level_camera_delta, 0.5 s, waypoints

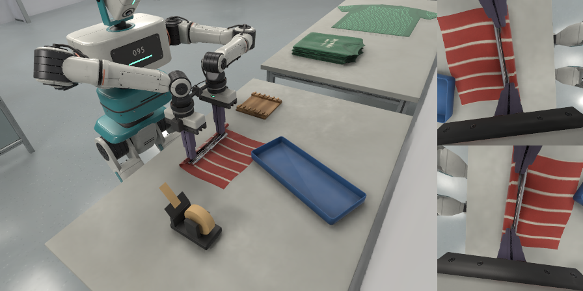R -141 624 729, 0 100 0, 80 0 -59, 2. L -42 626 862, 0 100 0, -80 0 59, 2. Base. Camera 659, -5 63 77, 100 8 0

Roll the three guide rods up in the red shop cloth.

R500500500500500500498 L500500500500500500503 B500500500
